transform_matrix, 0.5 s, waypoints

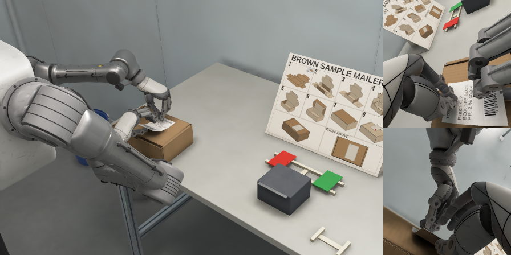R 555 87 916, 82 3 -58, 58 2 82, 24, tips 15 29 134, 25 69 136, 7 69 135, -11 70 131. L 633 105 900, 0 0 -100, -57 82 0, 0, tips 19 -53 132, 25 -59 137, 5 -47 131, -11 -55 132. Base. Camera -290 -1040 1846, 56 60 -57, 69 -72 -8
right matrix: -0.034 0.576 0.817 0.555 0.999 0.023 0.026 0.087 -0.004 0.817 -0.577 0.916; gripper: 0.024; thumb: 0.015 0.029 0.134; index: 0.025 0.069 0.136; middle: 0.007 0.069 0.135; ring: -0.011 0.070 0.131
left matrix: -0.820 -0.572 0.002 0.633 -0.572 0.820 0.001 0.105 -0.002 0.000 -1.000 0.900; gripper: 0.000; thumb: 0.019 -0.053 0.132; index: 0.025 -0.059 0.137; middle: 0.005 -0.047 0.131; ring: -0.011 -0.055 0.132
base: 0.000 0.000 0.000

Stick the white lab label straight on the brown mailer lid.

right matrix: -0.034 0.576 0.817 0.556 0.999 0.023 0.025 0.087 -0.004 0.817 -0.576 0.917; thumb: 0.015 0.029 0.135; index: 0.026 0.069 0.136; middle: 0.006 0.069 0.135; ring: -0.011 0.069 0.132
left matrix: -0.825 -0.565 -0.001 0.627 -0.565 0.825 -0.001 0.106 0.002 0.000 -1.000 0.887; thumb: 0.021 -0.075 0.119; index: 0.021 -0.037 0.127; middle: 0.005 -0.046 0.130; ring: -0.011 -0.056 0.132
